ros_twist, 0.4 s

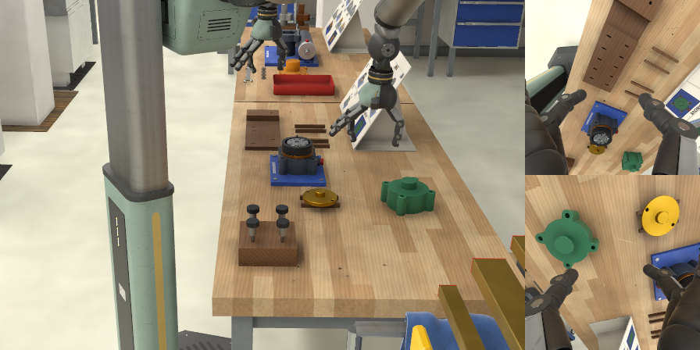R 423 -247 171, -3 1 -100, -76 65 3, 87, tips 0 -56 145, 23 102 129, 0 49 147, -23 102 129. L 415 264 231, 0 -1 -100, 99 -15 0, 69, tips 0 44 145, 23 -102 129, 0 -42 147, -23 -102 129. Base. Camera -657 -1524 806, 47 78 -41, 86 -51 1

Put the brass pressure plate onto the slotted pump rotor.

right_twist: {linear: {x: -0.185, y: 0.062, z: -0.123}, angular: {x: 0.02, y: -0.01, z: 0.37}}
right_gripper: {position: 0.059}
right_thumb: {thumb_x: 0.000, thumb_y: 0.022, thumb_z: -0.001}
right_index: {index_x: 0.000, index_y: 0.000, index_z: 0.000}
right_middle: {middle_x: 0.000, middle_y: -0.033, middle_z: 0.000}
right_ring: {ring_x: 0.000, ring_y: 0.000, ring_z: 0.000}
left_twist: {linear: {x: 0.003, y: 0.130, z: -0.028}, angular: {x: 0.00, y: 0.00, z: 0.00}}
left_gripper: {position: 0.070}
left_thumb: {thumb_x: 0.000, thumb_y: 0.000, thumb_z: 0.000}
left_index: {index_x: 0.000, index_y: 0.000, index_z: 0.000}
left_middle: {middle_x: 0.000, middle_y: 0.000, middle_z: 0.000}
left_ring: {ring_x: 0.000, ring_y: 0.000, ring_z: 0.000}
cmd_vel: {linear: {x: 0.000, y: 0.000}, angular: {z: 0.000}}
